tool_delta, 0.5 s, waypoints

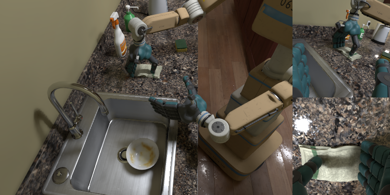R -81 749 835, -1 100 0, -99 -1 17, 88, tips 0 -59 180, 43 55 183, 14 55 183, -14 55 183, -43 55 183. L 62 661 566, -57 11 81, 78 -23 58, 156, tips 0 97 180, 43 -93 183, 14 -93 183, -14 -93 183, -43 -93 183. Camera 1650, -6 77 64, 100 8 0

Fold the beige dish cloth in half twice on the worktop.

R499493502500500500523t500490499i500504501m500511500r500511500l500511500 L500500500
